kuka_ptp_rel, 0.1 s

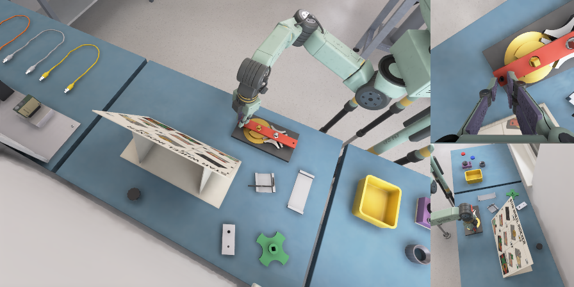R joints 41 103 -77 98 -75 101 -156, 716 88 62, -1 0 -100, -59 81 1, 18. Torso joints 573. Base. Camera 823 506 776, -1 -40 -92, -100 -2 2

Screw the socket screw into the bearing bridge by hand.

GRIP(7.1)
